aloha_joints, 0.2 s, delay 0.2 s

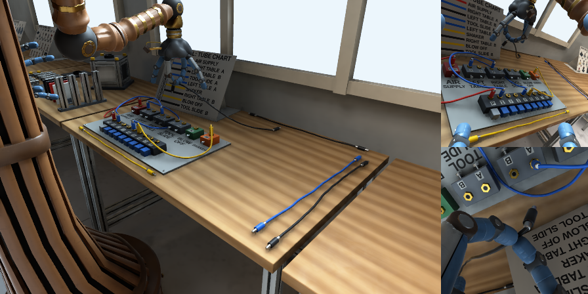R joints -87 22 73 100 -22 -105 -11, 530 17 179, 0 0 -100, 94 35 0, 0, tips 0 -9 166, 121 0 175, 1 10 166, -121 0 174. L joints 13 -56 33 98 126 -90 33, 123 298 244, 84 -55 2, -19 -26 95, 195, tips 0 110 179, 110 0 179, 0 -109 179, -109 0 179. Torso joints 623. Camera -220 -1006 505, 63 64 -44, 72 -70 0
[0.227, -0.972, 0.575, 1.707, 2.196, -1.567, 0.585, 1.00, 0.000, 0.110, 0.179, 0.110, 0.000, 0.179, 0.000, -0.109, 0.179, -0.109, 0.000, 0.179, -1.520, 0.379, 1.270, 1.741, -0.379, -1.835, -0.193, 0.00, 0.000, -0.009, 0.166, 0.121, 0.000, 0.175, 0.001, 0.010, 0.166, -0.121, 0.000, 0.174, 0.623]

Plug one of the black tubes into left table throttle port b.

[0.228, -0.973, 0.575, 1.708, 2.196, -1.567, 0.584, 1.00, 0.000, 0.110, 0.179, 0.110, 0.000, 0.179, 0.000, -0.110, 0.179, -0.110, 0.000, 0.179, -1.554, 0.413, 1.242, 1.685, -0.403, -1.806, -0.162, 0.00, 0.000, -0.001, 0.160, 0.121, 0.000, 0.174, 0.000, 0.000, 0.159, -0.121, 0.000, 0.174, 0.623]
